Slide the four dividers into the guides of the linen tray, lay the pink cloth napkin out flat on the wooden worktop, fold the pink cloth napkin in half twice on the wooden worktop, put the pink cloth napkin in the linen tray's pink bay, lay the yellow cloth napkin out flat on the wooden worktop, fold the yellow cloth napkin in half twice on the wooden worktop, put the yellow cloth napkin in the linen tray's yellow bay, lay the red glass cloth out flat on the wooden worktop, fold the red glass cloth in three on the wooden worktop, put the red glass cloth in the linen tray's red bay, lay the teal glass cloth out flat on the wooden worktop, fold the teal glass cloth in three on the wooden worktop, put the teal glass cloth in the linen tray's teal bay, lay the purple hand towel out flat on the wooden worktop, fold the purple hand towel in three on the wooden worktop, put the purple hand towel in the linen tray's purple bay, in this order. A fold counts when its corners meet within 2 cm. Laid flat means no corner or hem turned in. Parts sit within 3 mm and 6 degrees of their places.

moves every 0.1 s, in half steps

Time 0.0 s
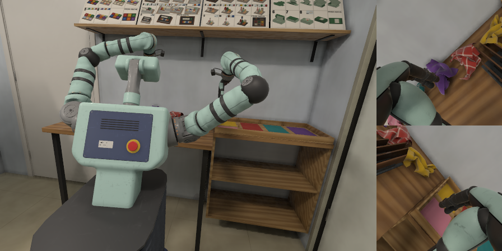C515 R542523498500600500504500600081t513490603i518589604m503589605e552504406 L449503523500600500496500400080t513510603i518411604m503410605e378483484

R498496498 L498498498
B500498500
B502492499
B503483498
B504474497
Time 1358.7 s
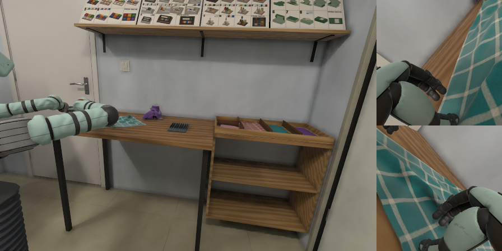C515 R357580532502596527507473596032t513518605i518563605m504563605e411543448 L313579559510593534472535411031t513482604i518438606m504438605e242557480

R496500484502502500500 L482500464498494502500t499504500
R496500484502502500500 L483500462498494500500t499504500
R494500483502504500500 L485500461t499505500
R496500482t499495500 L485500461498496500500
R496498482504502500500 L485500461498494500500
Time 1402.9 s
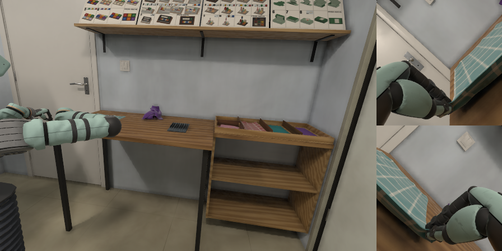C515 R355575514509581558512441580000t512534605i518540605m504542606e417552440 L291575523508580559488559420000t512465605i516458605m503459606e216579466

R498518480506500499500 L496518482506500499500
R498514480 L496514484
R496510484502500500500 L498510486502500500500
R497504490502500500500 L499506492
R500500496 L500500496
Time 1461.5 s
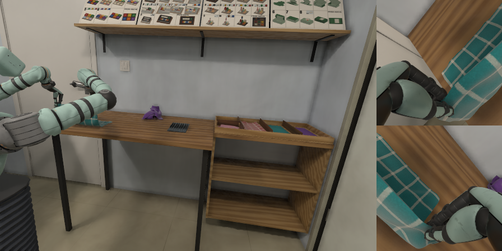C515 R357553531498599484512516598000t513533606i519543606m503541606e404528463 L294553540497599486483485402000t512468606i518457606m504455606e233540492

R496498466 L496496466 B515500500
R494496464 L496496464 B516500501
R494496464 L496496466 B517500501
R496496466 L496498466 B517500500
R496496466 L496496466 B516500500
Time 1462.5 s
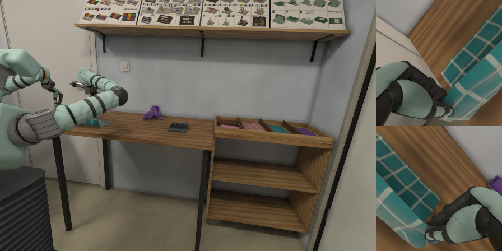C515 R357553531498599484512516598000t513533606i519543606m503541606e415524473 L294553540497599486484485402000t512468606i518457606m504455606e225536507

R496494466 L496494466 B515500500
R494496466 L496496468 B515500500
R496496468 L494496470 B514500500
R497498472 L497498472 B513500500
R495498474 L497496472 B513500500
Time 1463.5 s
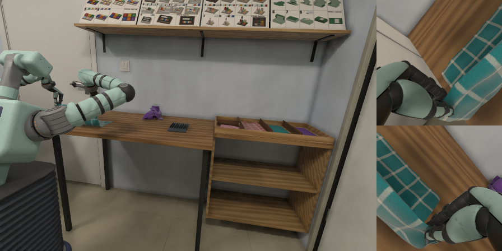C515 R357553531498599484512516598000t513533606i519543606m503541606e421521481 L294553540497599486484485402000t512468606i518457606m504455606e221531517

R498496486 L498496484 B506500500
R498496486 L499496488 B506500500
R499496490 L499496490 B504500500
R497498494 L499498494 B503500500
R497496492500502500500 L499496494
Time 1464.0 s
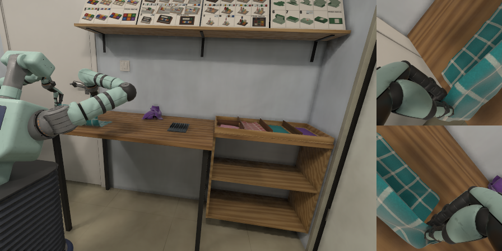C515 R357553532498599484512516598000t513533606i519543606m503541606e422520483 L294553540497599485484485403000t512468606i518457606m504455606e221530519

hold
hold
hold
hold
hold
hold
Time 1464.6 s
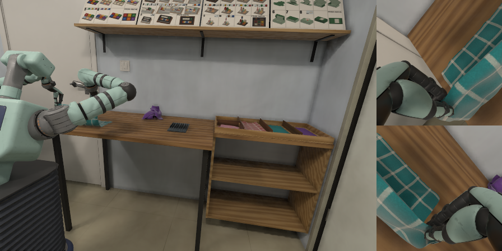C515 R357553531497599484513516598000t513533606i519543606m503541606e422520483 L294553540497599485484485403000t512468606i518457606m504455606e221529519

R501496506496500500500 L501496506496500500500
R502496516492500501500 L502494514492500501500
R503496524488498501500 L503496522488500501500
R505498528486498502500 L503498528484500502500
R506500530484500502500 L506500530482500502500
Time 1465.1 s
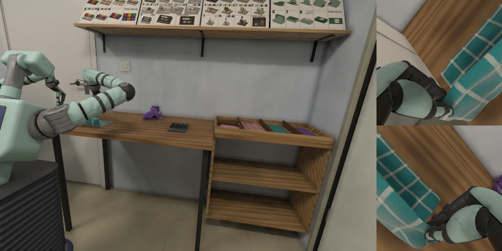C515 R358552536497597475512525596000t513533606i519543606m503541606e419521486 L295553545495597476484475404000t512468606i518457606m504455606e224530520

R506502530484500502500 L506502530484498502500
R505504528484500502500 L503506528484498502500
R505508528484500502500 L503508528482500504500
R503510528484500502500 L504510530484500504500
R503514526484500502500 L505512528484500502500
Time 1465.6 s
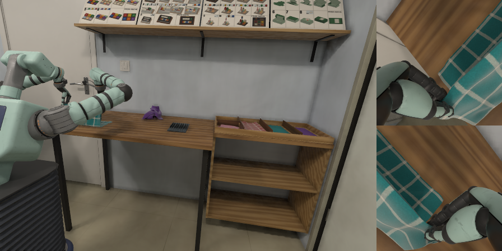C515 R359554544495592461511540591000t513533606i519543606m503541606e414522492 L296554553493592461485460409000t512468606i518457606m504455606e230531523

R503516524484500502500 L505516526486500502500
R505516522488500501500 L505518524488500501500
R504516520488500501500 L503518522488500501500
R504516520488500501500 L502516518490500501500
R504514516492500501500 L504514516492500501500e529520511
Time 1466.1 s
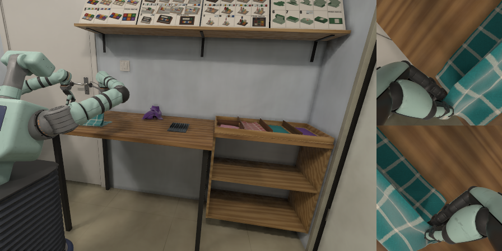C515 R360560551493584447510554584000t513533606i519543606m503541606e408525497 L297560560491585448486447416000t512468606i518457606m504455606e237533526

R503512512494500501500 L503510512494500503500e527518509
L502504504
L500500498500500500500
hold
hold
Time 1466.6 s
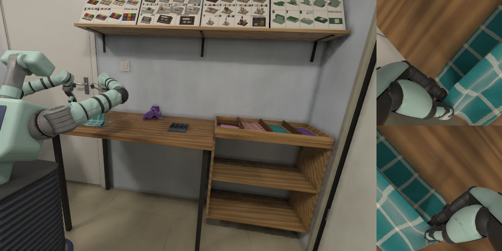C515 R361562553493583444510556582000t513533606i519543606m503541606e407526499 L298562562491583445487444418000t512468606i518457606m504455606e239535527

L500496498
hold
R500498500
R500498502 L500498498498500500500
R500498504498500500500 L502498500
R501500508496500500500 L502500502498500500500
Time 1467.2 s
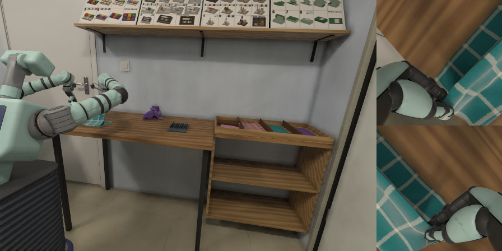C515 R361562554493582444510557582000t513533606i519543606m503541606e406527499 L298562562491583444487444419000t512468606i518457606m504455606e240535527

R499500510496500498500 L500500504496500500500
R499500512496500498500 L500502504494500501500
R499500512496500500500 L500502504
R501500512496500500500 L500500504496500500500
R501500510496500500500 L500500504496500500500
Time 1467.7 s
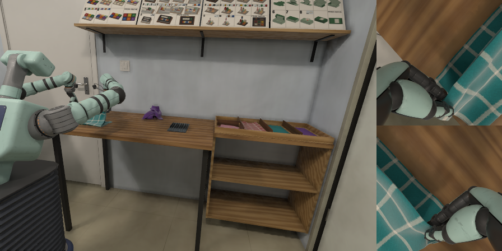C515 R361563557493580440510560579000t513533606i519543606m503541606e401527502 L299563564490580441487440421000t512468606i518457606m504455606e243535527

R501498508 L500500502498500500500
R501498506 L500500500498500500500
R500496502500500500500
hold
hold
hold
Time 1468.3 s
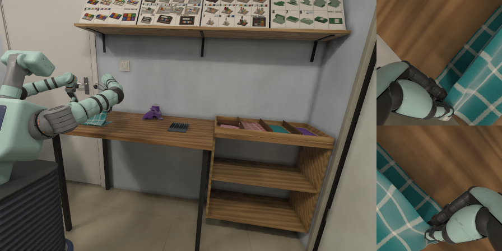C515 R361563559492579439510562578000t513533606i519543606m503541606e399528503 L299564565490579439487438422000t512468606i518457606m504455606e244536527

R500498496
hold
L500498498
R500496500498500500500 L500500498
R500498504 L500502500
R501500506498500500500 L498504502498502502500
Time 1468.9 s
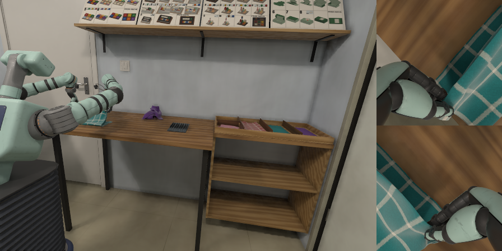C515 R361563560492578438510562578000t513533606i519543606m503541606e398528504 L299565565490579439487438422000t512468606i518457606m504455606e244536527

R503500508498500500500 L498506504
R503500510498500500500 L498506504
R503502510498500500500 L500506502
R501500506 L500504500
R500500502 L500500500
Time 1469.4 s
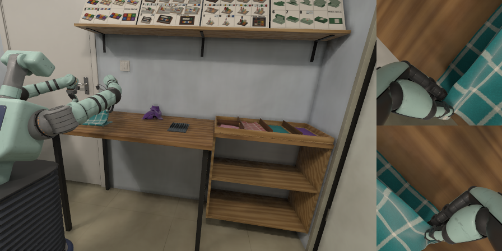C515 R362564563492577436510564576000t513533606i519543606m503541606e394529506 L299567567489578439487438423000t512468606i518457606m504455606e246537528

R500498498500500500500 L500498498500500500500
hold
hold
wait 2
R502500498 L500500500
R502506500 L500504504498500500500
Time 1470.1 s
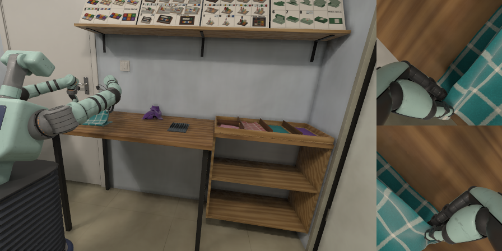C515 R362565564492577436510564576000t513533606i519543606m503541606e393529506 L299568567489578438487437423000t512468606i518457606m504455606e246538528

R500510502498500500500 L501508508
R500512504 L501508508498498500500
R501514506 L501508508
R500514504 L501510510498500500500
R502514502498500500500 L501510510498500500500
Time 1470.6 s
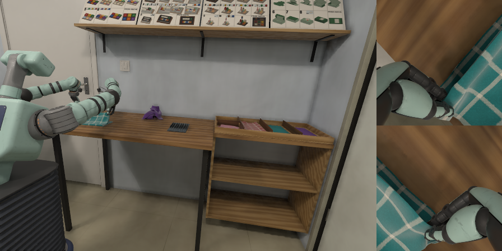C515 R363569565492576435509565575000t513533606i519543606m503541606e391532507 L299571570489576436488435425000t512468606i518457606m504455606e250540529

R502514502 L503510508498500500500
R500514502 L503510506
R500514502 L503512506
R502514500500500500500 L501512506500500500500
R502516500498500500500 L500512504
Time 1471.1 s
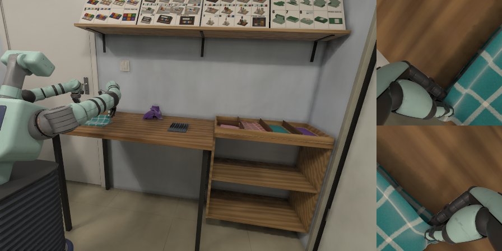C515 R363574567492575434509566574000t513533606i519543606m503541606e390535508 L300575573489575435488434426000t512468606i518457606m504455606e254542529

R502514500 L500510504498500500500
R500514500 L500510504
R500512500 L500508502
R500508498 L500506500
R500502496500500500500
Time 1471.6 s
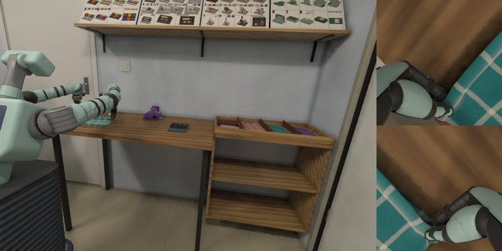C515 R363578568492574434509567574000t513533606i519543606m503541606e388537509 L300578575489574434488433427000t512468606i518457606m504455606e257543529

L500498496
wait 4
R499496494
R499496492
hold
hold
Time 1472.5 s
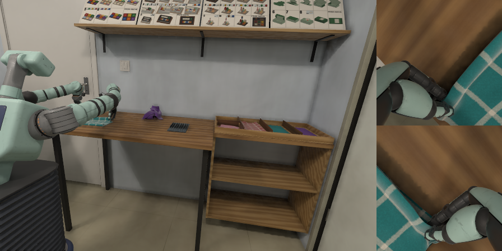C515 R363578568492574434509567574000t513533606i519543606m503541606e389537509 L300578575489575434488433426000t512468606i518457606m504455606e257544529

hold
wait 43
R500496496502500500500 L499496492502498500500t502481494i499511496
Rt501513496i498493497m501497498 L497496490504498500500t502486495i499507497m500506497
R499496494502500500500t500507498i499497499m501499499 L497496490504500500500t501492497i499503498m500503498
R499496494502500500500t500498499i499505500m501506499 L497494492504500500500t501500498i499494500m500497499
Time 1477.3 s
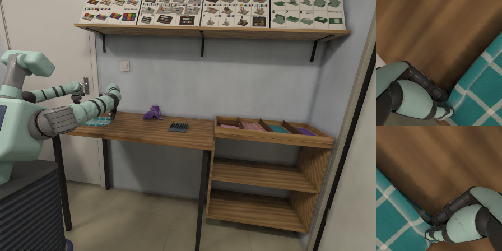C515 R363578568492575434509566574000t513534606i518544606m503542606e390537509 L300578574489576436488435425000t512470606i518459605m503456606e254544529

R502496496502500500500t500501499i500500499m500502499 Lt501495498i499498500m500501499
R502498496502500500500t499496498i500504498m500506499 L499496494502498500500t502499498i500491499m500495499
R500498496502500500500t500499499i500501499m500502500 L499496492504498500500t502497499m500498500
R498496496504500500500t500495499i500505499m500504500 L499496492506500499500t502501499i500488498m500495500
R498496496506500499500t500496500i500504500m500503500 L497494492508500497500t500502500i500495500m500497500
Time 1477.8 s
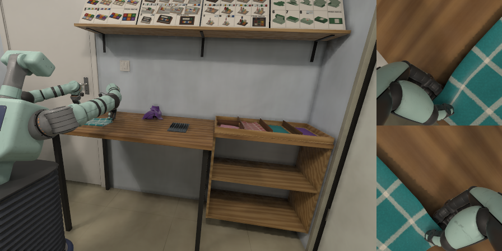C515 R363578568492576436510565576003t513532604i518547605m503548605e391537508 L300578574490578438489437423004t513468604i518452604m503452605e251544529

R500496496506500499500 L499494492510500497500t499504500m500497500
R500496496506500499500i500502501m500502500 L499496492510500499500t499504500i500501501m500497500
R500498496506500499500 L499498492508500499500m500498500
R500496496506500499500t500498500m500502500 L499498492508500499500t500503500i500499500m500498500
R500496496506500499500 L499496492510500499500i500499500
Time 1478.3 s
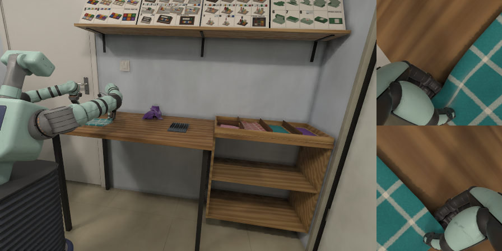C515 R363578568493580441510560579011t513528604i518552605m503551605e394537507 L300578573491584446488445417013t513473604i518448605m503448605e246546529

R502496496506500499500t500498500i500501500m500502500 L499496492510500497500t500503500i500498500m500498500
R502496498508502501500 L497496492510500497500t500502500e490518499
R500496498508500501500t500498500i500502500 L497496492512500499500t500502500i500498500m500498500
R500496498506500499500 L499498492512500499500
R500496498506500499500i500502500m500501500 L499498492512500499500t500502500i500498500m500498500
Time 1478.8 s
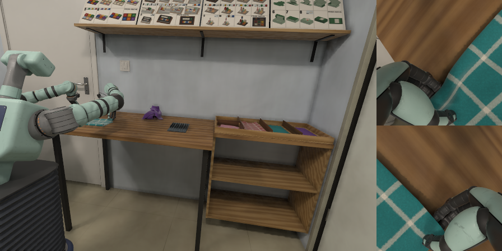C515 R363578568493584446511555583016t512525604i518553605m503553605e398537506 L300578571493589455487455412019t512476604i518445605m503445605e241548528

R498496498508500499500 L497498492512500499500
R500496500508500499500t500499500m500502500 L497498492512500499500t500502500i500498500m500498500
R500496500508500499500i500501500 L499498492512500499500
R500496498506500499500t500498500i500501500m500502500 L499498494512500497500t500503500i500498500m500498500
R502496498506500499500i500501500 L499498492512500497500m500498500
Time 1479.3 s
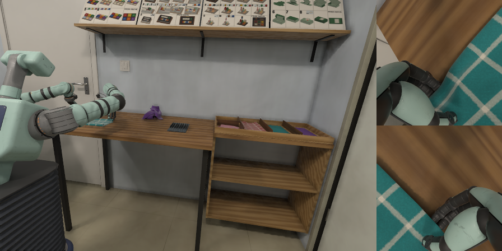C515 R363578569494587452511549587019t512524604i518555605m503556605e400537505 L299579570495594466486466407023t512479604i518442605m503442605e236550527

R502496500508500499500i500501500 L499498492512500499500t500503500i500497500m500497500
R500496500508500499500 L499498492512500499500i500498500
R500496502508500499500t500499500i500501500m500501500 L501500492512500499500t501503500i500497500m500497500
R500496504508500499500 L499500492512500499500
R500496504508500499500t500498500i500501500m500501500 L499500492512502499500t500503500i500497500m500497500
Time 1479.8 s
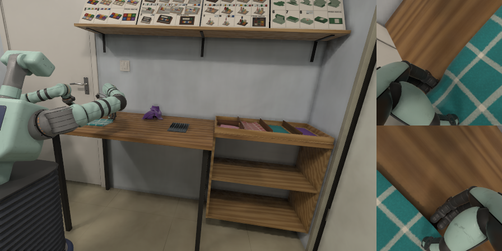C515 R364578571495591458511542590022t512522604i518557605m503557605e402537504 L299580569496597477486477404031t513482604i518439605m503438605e232552526

R500494504508500499500i500501500 L499500492512502499500
R502494504508500499500i500501500m500501500 L499500492512500497500t500503500i500498500m500498500
R502496504508500499500i500501500 L499500492512500497500i500498500
R501498506510500499500t501499500i500501500m500501500 L499500492510500499500t500503500i500497500m500498500
R500496504510500499500 L499500492510502499500i500497500m500498500
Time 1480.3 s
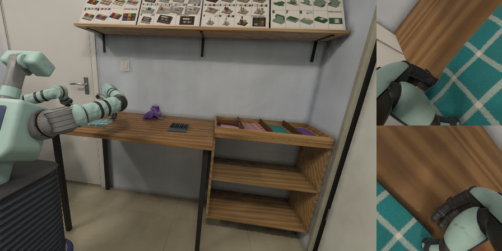C515 R364578573496594466512535593025t512521604i518558605m503558605e404538503 L299580568498599488485488402038t513486604i518436605m503436605e229555525

R500496502508500499500 L499500492510502499500i500497500m500498500
L499500494506500499500
L500498496502500500500i500498500m500499500
hold
L500498498
R500496498
Lm501500500
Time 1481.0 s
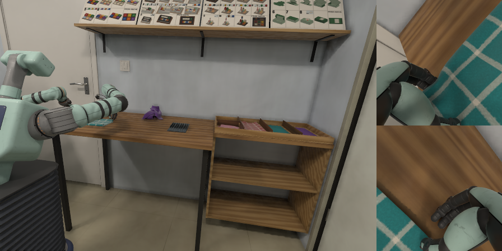C515 R364578574496595469512532594026t513520604i518558605m503558605e404538503 L299581567499600494484493402041t512487604i518433605m503434605e227556524

L500498498502500500500i500500501
L500500498
L500502496504500500500
L500502496504500500500
L500502498502500500500m499500500
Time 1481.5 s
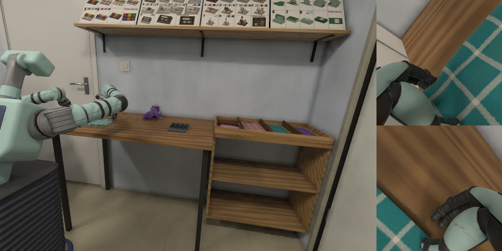C515 R364578573496595469512531594026t513520604i518558605m503558605e404538503 L299581567499600497484497401041t512487604i518433606m504434605e226556524

Li500501499
L500500498t500503500i500498499m500498500
L500500496m500498500
L499500494t500505501i500495500m500496501
L499500492m500496500
L499500492t501507500i500494500m500494500
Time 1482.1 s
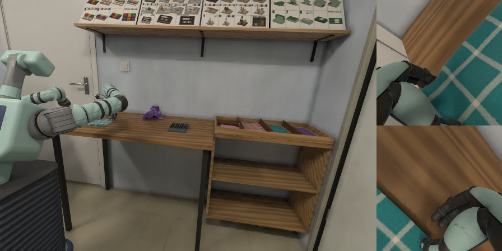C515 R364578574496595469512532594026t513520604i518558605m503558605e404538503 L299581567499600497484497401048t512491605i518430605m503431605e226556523

L499500494i500495500m500495500
L499500494t501505500m500496501
L500502496i501497500
Lt500502500
Lt500496500i500502500m500500501
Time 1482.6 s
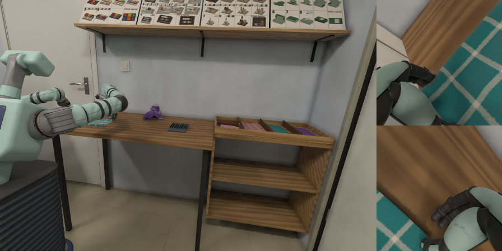C515 R364578573496595469512531594026t513520604i518558605m503558605e404538503 L299581566499600497484497401057t513496605i518426605m503427605e226556523

Lt500490500i500507500m500503500
Lt500486499i499510500m500504500
Lt500488499m500505500
Li500506500m500505500
Li500505500m500505500
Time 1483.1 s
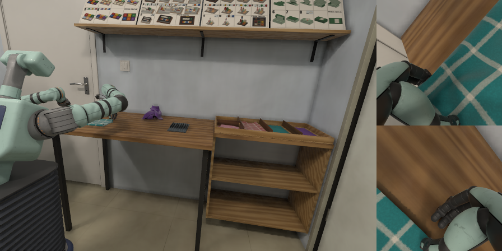C515 R364578574496595469512532594026t513520604i518558605m503558605e404538503 L299581566499600497484497401037t513483604i517434605m503432605e226556523

Li500505500m500504500
Lm500504500
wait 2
Lt500500501
hold
Lm500501500
hold
Lm500501500
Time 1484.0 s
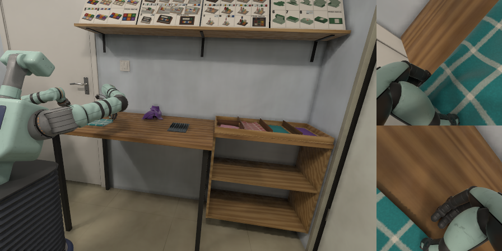C515 R364578574496595469512531594026t513520604i518558605m503558605e404538503 L299581566499600497484497401031t513482605i517439605m503438605e226556523

hold
L500498498t500501500
Lt500505500i500496501m500496501
Lt500510500i500490500m500491500
Lt500512500i500488500m500489500
Lt500511500i500489500m500490500
Lt500508500i501492500m500493500
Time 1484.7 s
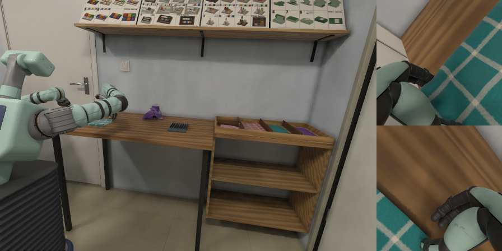C515 R364578574496595469512531594026t513520604i518558605m503558605e404538503 L299581566499600497484497401054t513494605i517427606m503427605e226556523

Lt500506499m500495500
hold
Lt500499500m500499500
L500500498i499500500m500501501
Lt500497501
Li500501500m500502500
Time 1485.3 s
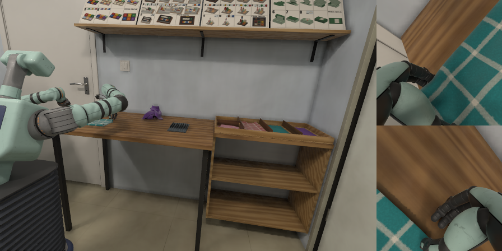C515 R364578574496595469512531594026t513520604i518558605m503558605e404538503 L299581566499600497484497401059t513497604i518424606m503425605e226556523

L500502498
Lt500499500
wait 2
L500500498t500497500i500501500
L500498498t500493500i500504500m500503500
Lt501489499i500507500m500504500
L500496498t501488499i500508500m500505500
L500494498t500492499m500505500
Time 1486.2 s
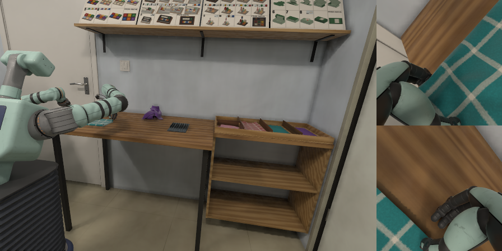C515 R364578574496595469512532594026t513520604i518558605m503558605e404538503 L299581566499600497484497401041t513485604i518431605m503430605e226556523

L500494500i500505500m500505500
R500494498 L501492506t500499500m500504500
R500492500 L501490510m500504500
R500490500 L502490514t500506501i500498500m500499501
R500486498 L504490518t500512501i500492500m500492501
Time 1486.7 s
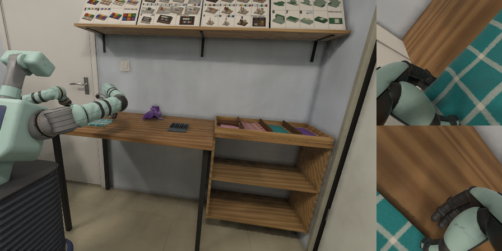C515 R364577574496595469512532594026t513520604i518558605m503558605e404538503 L299579569499600497484496401039t513486604i518434605m503434605e227555524

R500500496 L499498492i500492500m500492500
Lt500507500
hold
R500496498 Lm500499500
hold
R502494496i500501500m500501500 L500494498500502500500
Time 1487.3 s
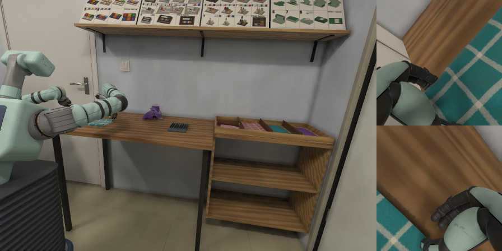C515 R364577574496595469512532594026t513520604i518558605m503558605e404538503 L299580568499600497483497401055t513495605i518427605m503427605e227555524

R503486492504498500500 L494488501502508500500
R504480485508496499500t500499500 L488480501504516498500
R506474481512494499500 L486474502506526497500
R506468481514492498500t500498500i500501500m500501500 L484470504508532497500
R508468481516492500500 L481468506508534497500
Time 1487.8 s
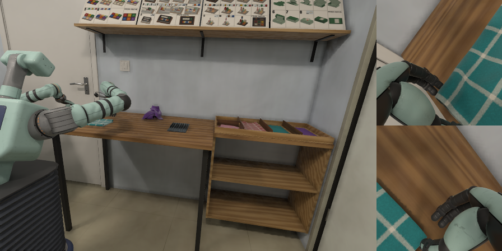C515 R366571571499598479507521597028t513519604i518560605m503560605e410536499 L296574569501600502462502407055t513495605i518427605m503427605e222556522

R510468481516492500500i500501500m500501500 L481470506508534497500t500501500i500499500m500499500
R510468479514492498500 L482470504507534495500
R507472477514492498500i500501500m500501500 L482472504507534495500
R510476479512492501500 L482478500507532493500
R513482478508492501500 L483486496507532491500
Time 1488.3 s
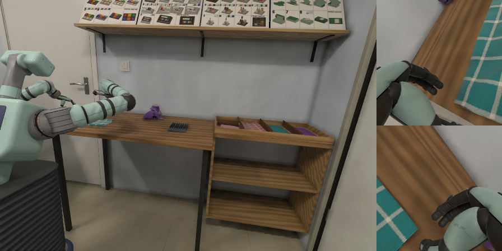C515 R368565566500600492500508600030t513518604i518561605m503561605e418534493 L291567571508599507435511425057t513495605i518426605m503426605e215559518

R515486478506492499500 L485492494505534491500
R513488478504494502500t500499501 L485498492505534489500t500501500i500499500m500499500
R513490478504494502500 L487500490505532489500
R516492480504494500500t500499500 L487500490503532490500
R516490480504494500500 L487498490503532490500e503532494
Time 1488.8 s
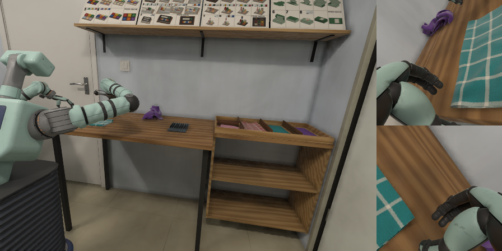C515 R373562561501600497493503600031t513517605i518561605m503561605e424534486 L287567569520598507417521449058t513496605i518425605m503425605e211565514

R516490480504492502500i500501500m500501500 L487500492505532489500t500501500i500499500
R517492478504492502500 L487500492505534489500
R517492478504494500500 L487498492503534490500m500499500
R515492478504494500500 L489498491503532490500
R515492478504494502500 L489500491505532489500t500501500
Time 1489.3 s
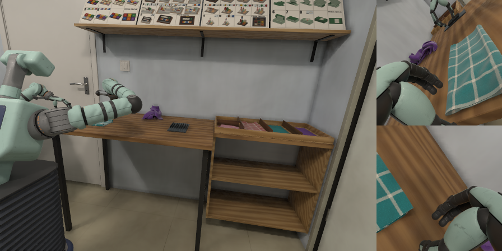C515 R377561555500600502487498599032t513517604i518562605m503562605e430534479 L284568566532595503408532478059t513497605i518425605m503424605e212571513

R517492478504494502500 L487500490505532489500
R517492478504494502500 L487500490505532489500i500499500
R515492478504492502500 L487500492505534491500
R514492480504492500500t500499500 L489500493503532492500
R512492484 L491500493501524492500
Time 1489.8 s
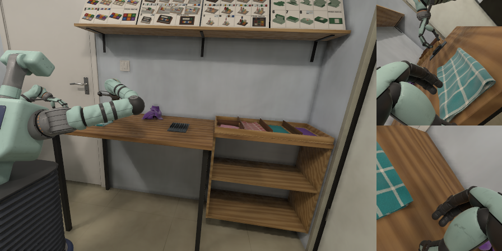C515 R381559550499600506481494598033t513517604i518562605m503562605e435534471 L281568564541591496409541508061t513497605i518424605m503424605e214573514

R510492487502498500500 L493498495502516496500
hold
L500496496500502500500
hold
L498498498
hold
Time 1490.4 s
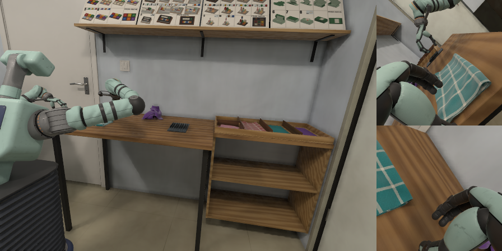C515 R382559549499600507480493598033t512516604i518562605m503562605e436534469 L281568564542590494411543513061t513497605i518424605m503424605e215573515

hold
hold
R500496500
hold
hold
L506504497500500496500
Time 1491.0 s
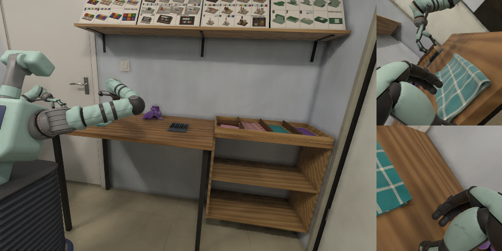C515 R382559549499600507480493598033t512516604i518562605m503562605e436534469 L281568564543590494411543513061t513497605i518424605m503424605e215573514

L512512499499500490500
R500498498 L514520498498500486500
L516524498498500482500
L518526498498500480500
L520528498498498480500
